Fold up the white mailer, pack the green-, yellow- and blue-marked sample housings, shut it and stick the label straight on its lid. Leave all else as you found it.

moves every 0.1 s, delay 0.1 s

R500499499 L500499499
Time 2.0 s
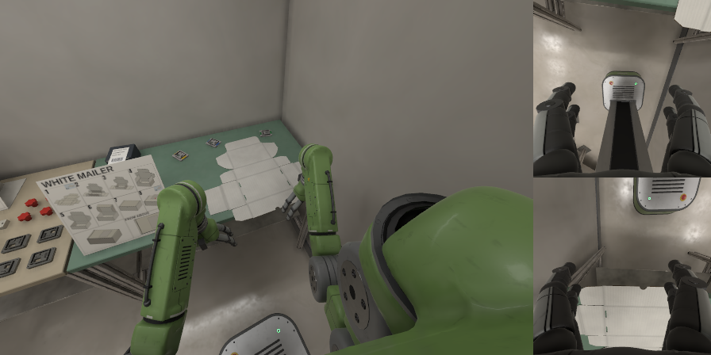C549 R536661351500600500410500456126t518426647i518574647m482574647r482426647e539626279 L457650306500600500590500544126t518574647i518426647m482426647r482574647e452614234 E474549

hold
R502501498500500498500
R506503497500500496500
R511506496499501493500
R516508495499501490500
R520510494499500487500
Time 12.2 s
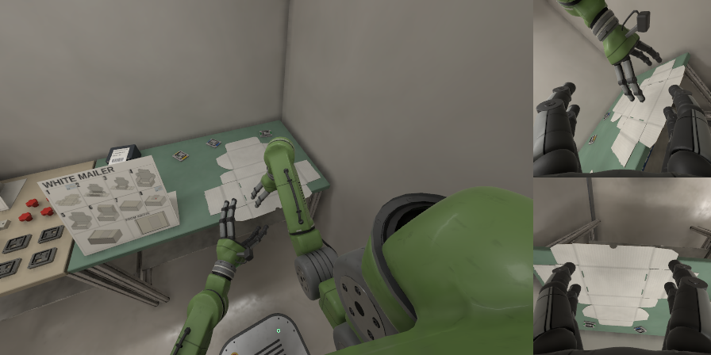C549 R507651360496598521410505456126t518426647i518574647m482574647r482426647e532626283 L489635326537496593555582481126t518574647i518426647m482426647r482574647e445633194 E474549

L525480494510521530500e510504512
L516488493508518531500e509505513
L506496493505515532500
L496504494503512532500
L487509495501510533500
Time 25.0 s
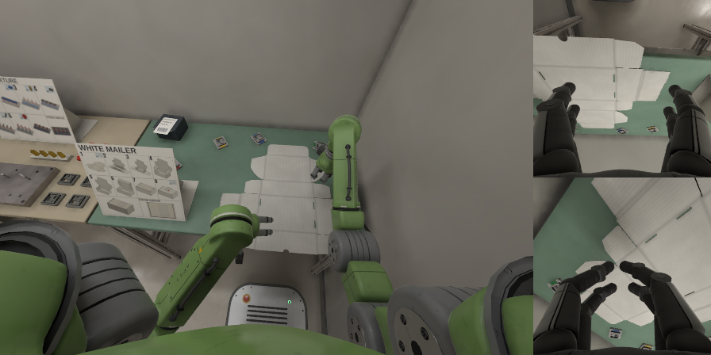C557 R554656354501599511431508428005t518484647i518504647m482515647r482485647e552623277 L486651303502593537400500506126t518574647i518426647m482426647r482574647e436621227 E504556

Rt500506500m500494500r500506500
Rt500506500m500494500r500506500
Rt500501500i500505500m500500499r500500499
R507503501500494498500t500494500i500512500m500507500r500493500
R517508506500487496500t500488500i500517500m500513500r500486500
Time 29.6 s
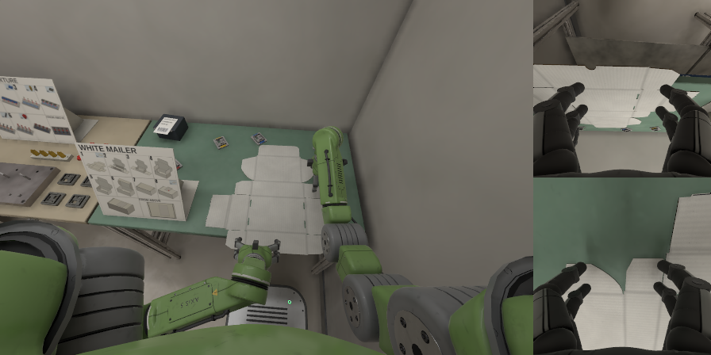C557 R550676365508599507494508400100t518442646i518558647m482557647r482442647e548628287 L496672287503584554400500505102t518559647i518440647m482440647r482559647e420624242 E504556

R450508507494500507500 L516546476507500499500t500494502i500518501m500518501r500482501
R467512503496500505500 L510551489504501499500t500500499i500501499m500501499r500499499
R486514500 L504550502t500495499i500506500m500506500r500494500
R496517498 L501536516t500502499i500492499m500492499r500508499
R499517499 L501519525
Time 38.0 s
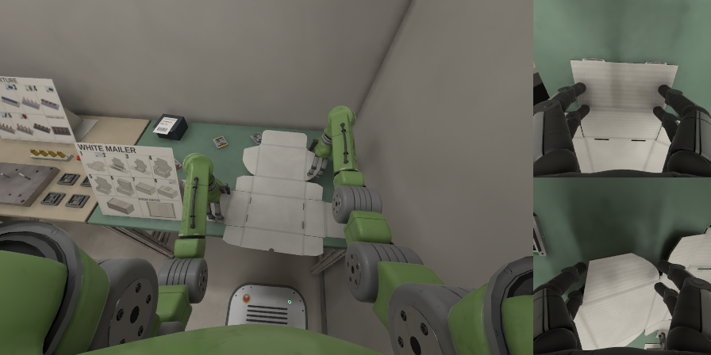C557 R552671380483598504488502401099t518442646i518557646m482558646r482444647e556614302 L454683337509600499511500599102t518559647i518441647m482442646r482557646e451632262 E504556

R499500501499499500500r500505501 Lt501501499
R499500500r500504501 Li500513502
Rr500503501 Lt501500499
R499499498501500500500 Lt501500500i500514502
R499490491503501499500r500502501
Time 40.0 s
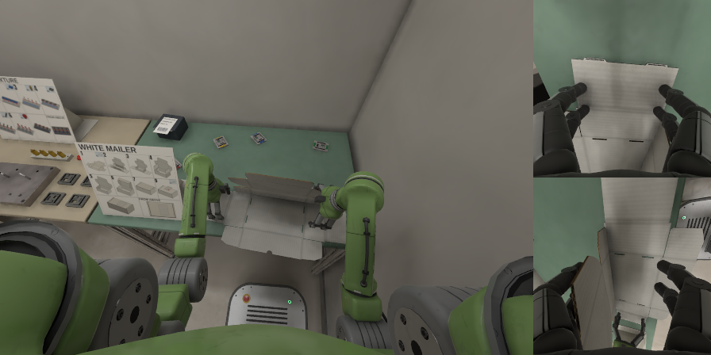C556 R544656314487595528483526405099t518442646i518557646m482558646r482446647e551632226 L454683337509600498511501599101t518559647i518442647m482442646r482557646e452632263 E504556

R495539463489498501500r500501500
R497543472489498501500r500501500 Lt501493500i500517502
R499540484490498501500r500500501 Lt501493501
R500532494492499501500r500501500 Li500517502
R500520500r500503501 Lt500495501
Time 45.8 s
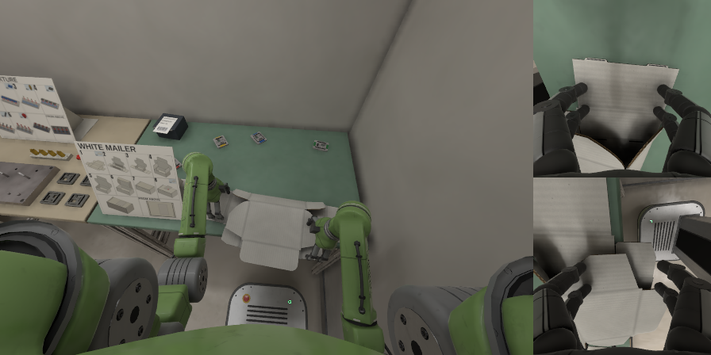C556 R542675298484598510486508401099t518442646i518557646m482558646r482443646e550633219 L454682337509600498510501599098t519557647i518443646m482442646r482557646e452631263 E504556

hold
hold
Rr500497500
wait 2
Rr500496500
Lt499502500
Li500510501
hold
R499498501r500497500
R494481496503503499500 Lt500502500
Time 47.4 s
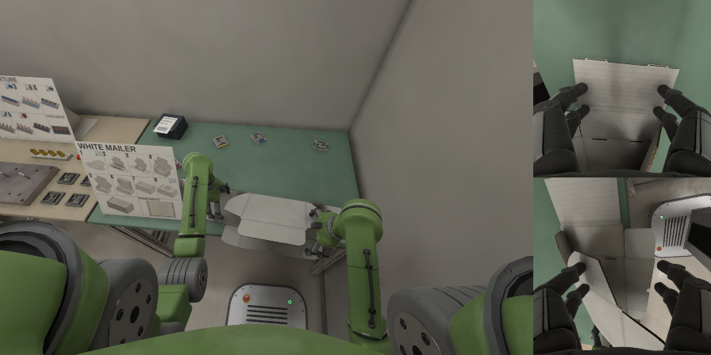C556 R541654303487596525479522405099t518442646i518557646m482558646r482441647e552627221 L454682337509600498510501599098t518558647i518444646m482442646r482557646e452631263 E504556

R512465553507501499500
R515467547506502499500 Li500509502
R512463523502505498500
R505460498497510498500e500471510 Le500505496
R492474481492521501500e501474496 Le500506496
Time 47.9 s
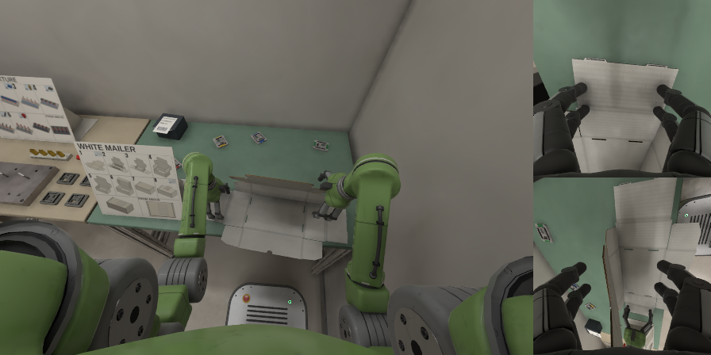C557 R547634321491594533475530408099t518442646i518557646m482558646r482442647e551619238 L454682337509600499510501599098t518556647i518442646m482442646r482557646e452632262 E504556

R481496478490533504500e501484491 Lt500504500i500509503e500506496
R476520486490540506500e502499493 Li500509503
R476534498492543507500e502508499
R477540504494545508500
R478538504495542508500
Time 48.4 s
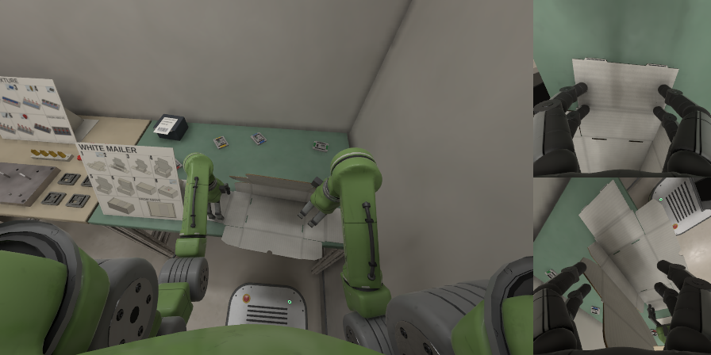C556 R537639314500598521422513439099t518442646i518557646m482558646r482442646e552618237 L454683337509600498510501599100t518559647i518443647m482442646r482557646e452633263 E504556

R485527502497527505500 Lt500501500i500509502
hold
R499504502499501502500r500504501
R500502502m500500501
Rr500506501
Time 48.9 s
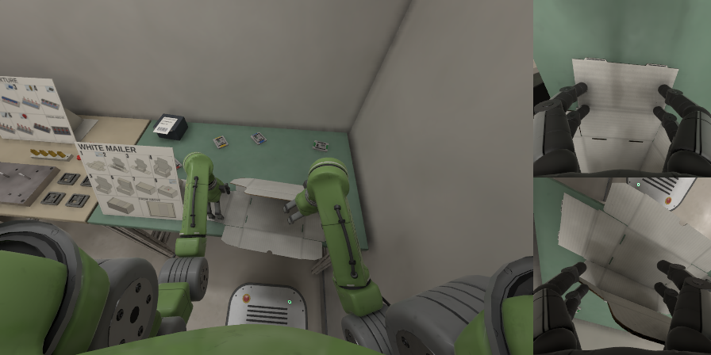C556 R533648315501598519406507467099t518442646i518557646m482558646r482439646e552619237 L454683337509600498511501599100t518559647i518443647m482442646r482557646e452633264 E504556

R501500502499498500500 Lt500500499i500508501
R510491506499489497500m500499500r500507501 Lt500499500
R520482510499479494500m500498500
R528480513499473493500r500505501
R532484514498472492500m500499500r500502501 Li500509502
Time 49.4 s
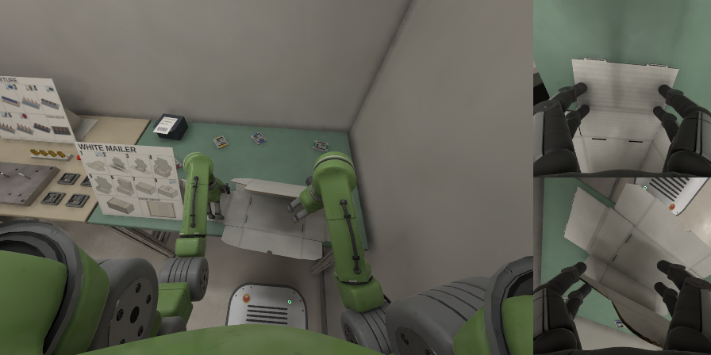C556 R538642317502598519415512449099t518442646i518557646m482557647r482445647e551617240 L454683337509600498511501599100t518558646i518442646m482442646r482557646e452634263 E504556

R535492516497475492500m500501500r500498500 Le500498494
R536500516497477492500m500501500r500497500
R537505516497478492500
R537508516497479492500r500498500
R536507516496480492500
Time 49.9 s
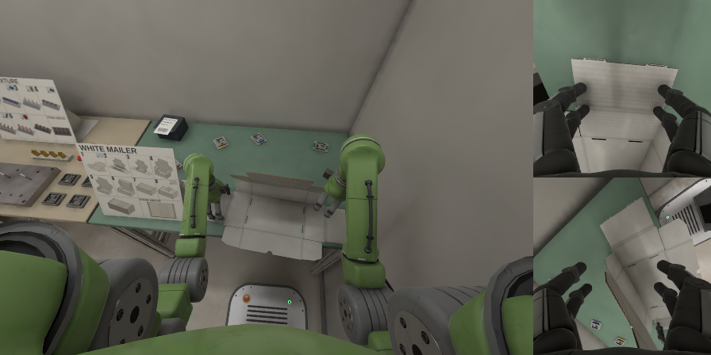C556 R557642325508598516447517417099t518442646i518557646m482558647r482444647e551619250 L454684337509600498510501599100t518558646i518442646m482442646r482557646e452633263 E504556

R533506515497481492500 Lt500499500i500510502
R520504510498487495500
R507502504500495497500
R500500501 Lt500499501
Li500511502
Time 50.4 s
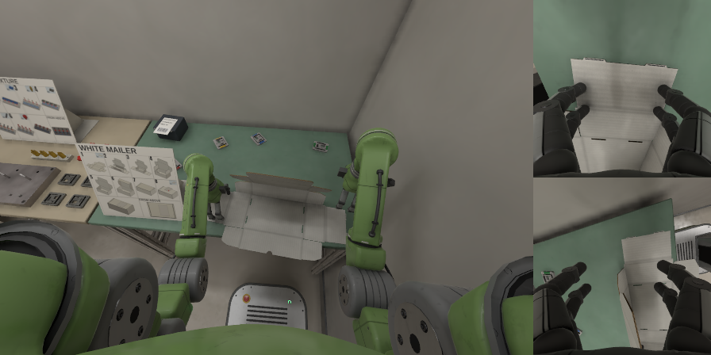C557 R568644329513598514468517407099t518442646i518557646m482558647r482443647e553621255 L454684337509600498511501599100t519558646i518441646m482442646r482557646e451633262 E504556

R499500503500500500500t500498500i500503500m500503500r500497500 L501507497
R500504515498497501500t500492500i500508500m500508500r500491500e502494513 L502496496500498498500e500504495
R501509529496495502500t500487500i500513500m500513500r500486500 L506484492500494499500
R502510536496493503500t500488500i500513500m500513499r500487499 L517478481501479505500i500502500
R503510537496493503500 L531481466501463509500i500494499
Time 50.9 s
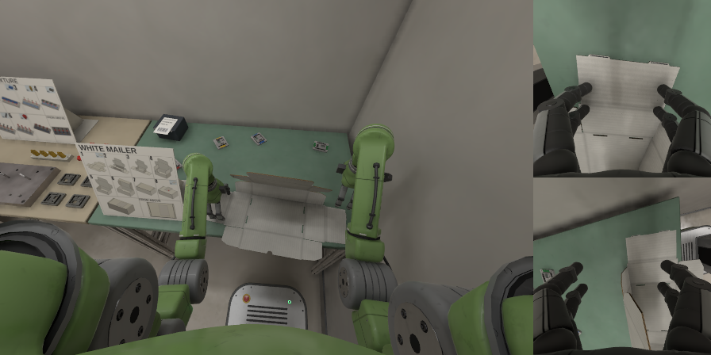C557 R569646337511599510472513405121t518431647i518568646m482568647r482431647e555619264 L456680334509600499504501600090t519557647i518451648m482442646r482557646e453632258 E504556

R504510535497493503500t500496500m500503500 L541487461500454509500i500492499
R503511535498493503500 L546492465500451506500
R498514534498495505500t500499500r500499500 L549498473500451502500t500500499
R493516534499496507500 L553502480500451498500
R489519532500498508500 L554505484501454496500
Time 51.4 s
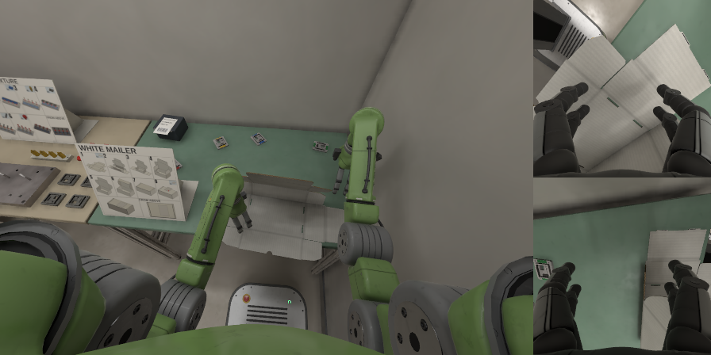C557 R569653356502600504483504402126t518426646i518574646m482574646r482426646e557617284 L477676319497600501429497571097t519557647i518444647m482442646r482557646e453626247 E504556

R486520530500499509500 L555505485501459496500
R483520526500500510500 L555505488500470497500
R480519522501500511500 L556506492499481498500
R475517513502500513500 L553507497497488499500
R469514505503500515500 L546507501495491499500
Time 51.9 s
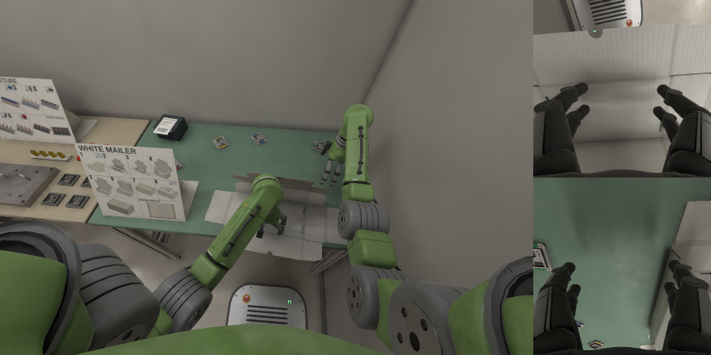C557 R560663369485599502484499401126t518426646i518574646m482574647r482426646e559616293 L506679313499600501403499522098t519557646i518443647m482442646r482557646e460623254 E504556

R466512500504501515500 L531510506493495499500
R464510498504501515500 L516514510492498500500
R463510497503500516500 L505517508
R465510497503500515500 L500517504498500499500
R478506498502500510500 L497514499m500501501
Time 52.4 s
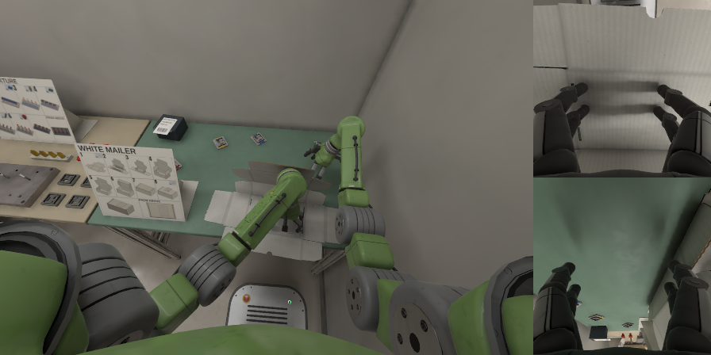C557 R541669370459591507484500401126t518426646i518574646m482574647r482426646e557621289 L518684317499600491401501516098t519557646i518443647m482442646r482559645e468622264 E504556

R492503499 L497514499r500498502
hold
hold
R500501502 Lm500501502r500497503
hold
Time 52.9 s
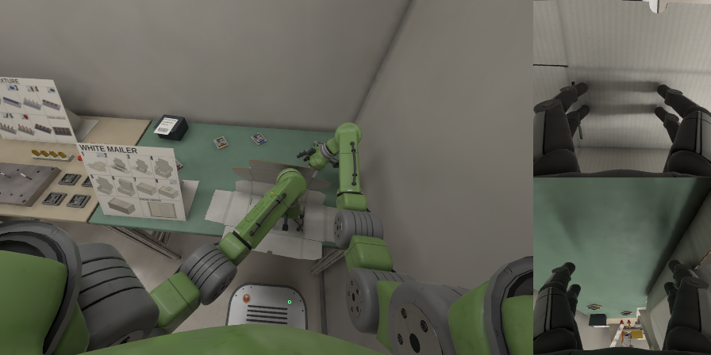C556 R538670370454588508484500401126t518426646i518574646m482574647r482426646e557622290 L518684319499600492401501516097t519557646i518443647m482442646r482559646e469622265 E504556

R499501503 L496514499497500501500
Lr500496503
R500501503
hold
R500501502 Lr500496502
Lm500502502
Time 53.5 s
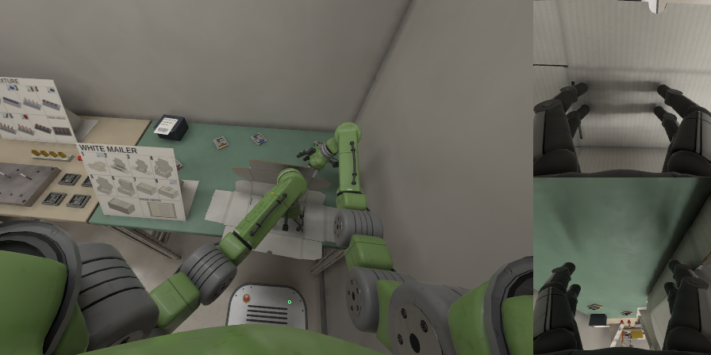C556 R538670371454588508484500401126t518426646i518574646m482574647r482426646e557622291 L518684319499600493401500516097t519557646i518443647m482442646r482558647e469622266 E504556

R500501499 L497515499
R500501492
R500501486500501500500 Lm500502501
R499500484m500501500
R498500485 Lr500495502
R497500485i500501500
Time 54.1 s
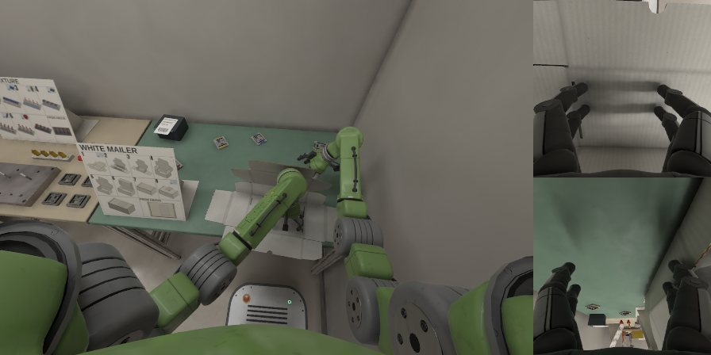C556 R537670365454588509482501402126t518426646i518572647m482571648r482426646e557625284 L518684319499600493401500516097t519557646i518443647m482442647r482559647e469622266 E504556

R497500485m500504498
R497501485i500505498m500505498 Lr500495501
R497502488 Lr500494501
Ri500510497m500506498
Ri500512496 Lm500503501
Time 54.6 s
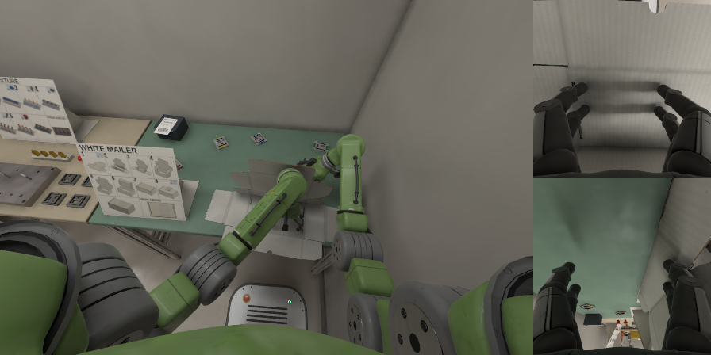C556 R536670357454588509483501402125t518426646i518567649m482572647r482426646e556628277 L518684318499600493401500516097t519557646i518443647m482442646r482559646e469622265 E504556

Ri500513495m500505498
Ri500513494
Ri500514494 Lr500493502
Ri500515494m500502499
Ri500515494m500501499 Lr500493503
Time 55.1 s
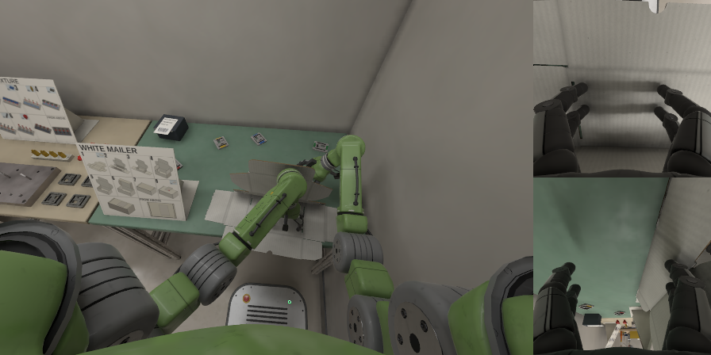C556 R536670357454588509483501401126t518426646i518570648m482577646r482426646e556628277 L518684318499600492401500516097t519557646i518443647m482442646r482558646e469622265 E504556

Ri500515493m500498500 Lm500504502
Rm500497501
Ri500514493
Ri500514493 Lm500504502
Ri500514493 Lr500492503
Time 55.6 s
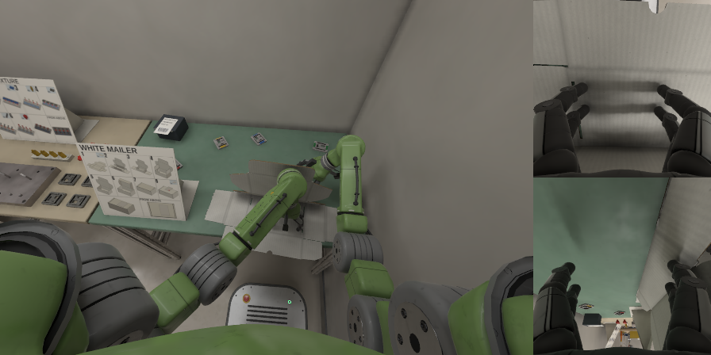C556 R536670357454588509483501401126t518426646i518573647m482574646r482426646e556628277 L518684318499600493401500516097t519557646i518443647m482442646r482558647e469622265 E504556

Ri500514493 Lr500492502
hold
Ri500514494 Lm500505502
Lr500492502
Lm500505501
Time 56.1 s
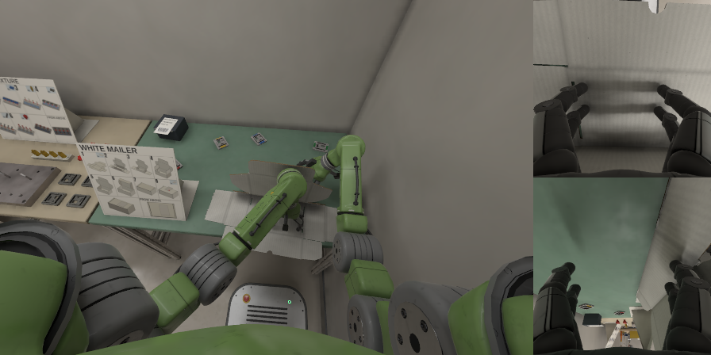C556 R536670357454588509483501401126t518426646i518576646m482574646r482426646e556628277 L518684318499600493401500516097t519557646i518443647m482442647r482558647e469622265 E504556

Ri500511494 Lr500491502
Ri500511495
R502501507i500510495
R504500516 Lm500506502
R505501524i500507496
R506503526i500504498
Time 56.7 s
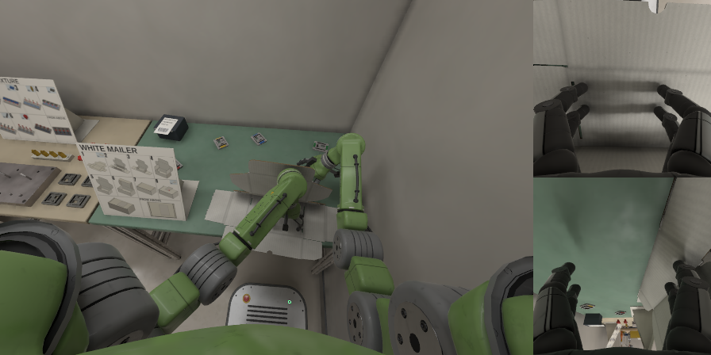C556 R537669361454588509483501401126t518426646i518582643m482574646r482426646e557626283 L518684319499600493401500516097t519557646i518443647m482442646r482558646e469622266 E504556

R505503528i500499500
R504502529i500493503
R503501522i500491504 Lm500507502r500490502
Ri500493503
R500501503
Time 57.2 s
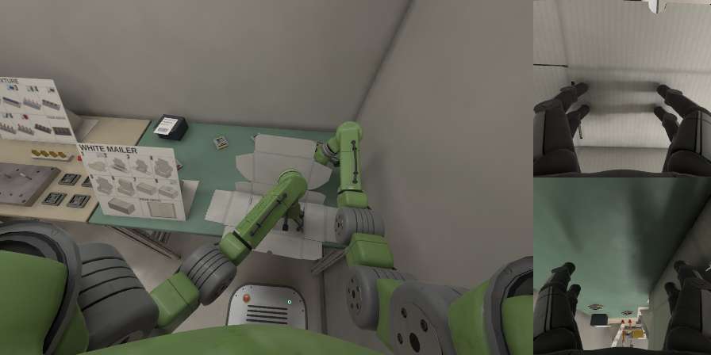C556 R539670372454588508483500401126t518426646i518577645m482574646r482426646e558621292 L518684318499600493401500516097t519557646i518443647m482442646r482558646e469622265 E504556

Ri500498501
hold
R505500502500500498500t500504500i500495500m500496500r500504500 L497512498t500497500i500502499m500507501r500492501
R523496502498500492500t500509500i500490500m500490500r500510500 L496502498t500491500i500508499m500510500r500489500
R541491502497500486500t500512500i500488500m500488500r500512500 L494492495499500500500t500489500i500511499m500513500r500487500
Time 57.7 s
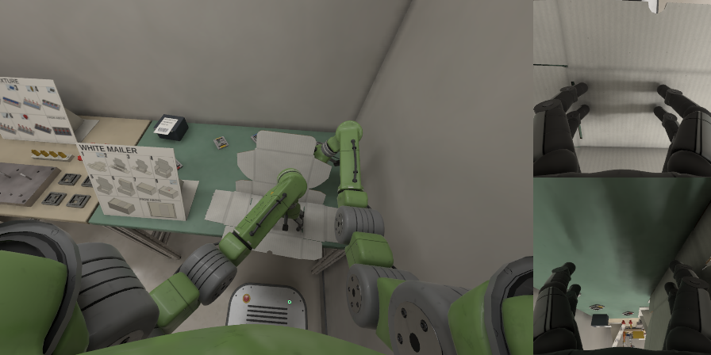C556 R541670372456589508483501401126t518428647i518571647m482571647r482429647e559620292 L518684318499600492401500516094t519555646i518445647m482441646r482558646e468622265 E504556

R549488501497500482500t500510500i500488500m500488500r500512500 L486484486506500499500t500491500i500513500m500513500r500487500
R549486494497500481500t500507500i500488500m500488500r500512500 L476480475513500498500i500512500m500512500r500488500
R542485479498500481500t500506500i500488500m500488500r500512500 L467484465517501497500t500497500i500506500m500506500r500495500
R535484466499500481500t500505500i500488500m500488500r500512500 L464488463519501497500t500496500i500505500m500505500r500495500
R527487457500501482500t500506500i500488500m500488500r500512500e497505485 L463492463520501497500t500493500m500504500r500497500e441507445
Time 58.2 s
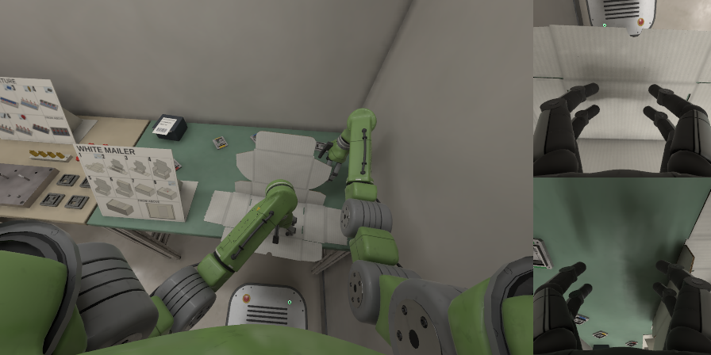C557 R565664367485599504483502401093t518443647i518552646m482552647r482448647e560618288 L507677307502599510401501517068t518544646i518460646m482459646r482541646e449623242 E504556

R521488454500501485500t500507500i500488500m500488500r500512500 L464498463520500497500t500495500i500513499m500514499r500486499
R512493451501503488500t500509500i500488500m500488500r500512500 L468506461520500497500t500498500i500501500m500502500r500499500
R505496450500505492500t500509500i500488500m500488500r500512500 L472512459520500497500t500494500i500506500m500507500r500494500
R498499454499506496500t500510500i500488500m500489500r500511500 L476513463518500497500t500499501i500495501m500495501r500505501
R494499460500506498500t500509500i500495500m500495500r500505500 L480512468515500497500
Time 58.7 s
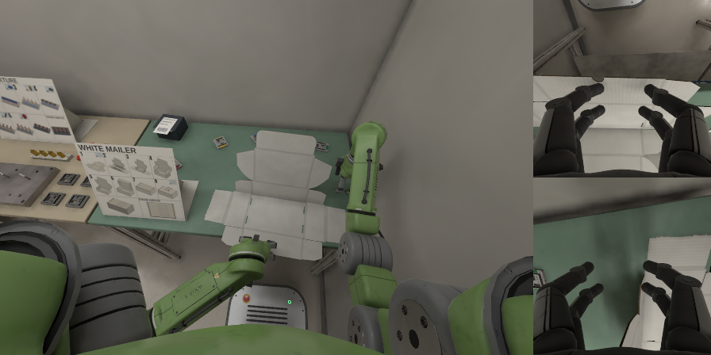C557 R573659344506600506478507403063t518455647i518534647m482534647r482466647e556623268 L491678289507589544401500517052t518536646i518467646m482467646r482533646e413622231 E504556

R490500464500508499500t500511500i500495500m500495500r500505500e492495463 L484511474512500498500t500502500e461503556
R485503461500513501500t500512500e491494459 L491507485507501499500r500502500e481504542
R477506461500519502500t500504499i500492498m500492498r500508498 Le495502515
R465510473502530504500t500512497i500480494m500480494r500520494 Li500499500
R455515487502540506500t500502500i500498500m500498500r500502500
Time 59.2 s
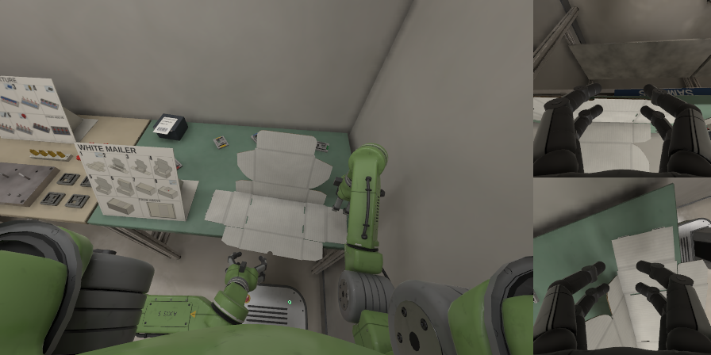C557 R565660325508599507455509411039t518470646i518525646m482525646r482475646e552623247 L486682281511582556402501518058t518537647i518463647m482463647r482537647e403623245 E504556

R449517496503545507500t500501501i500507502m500507502r500493502
R448518500503545507500
R449520505503544506500m500506501
R451522510502543506500
R454525516502540506500 L500500499501500500500
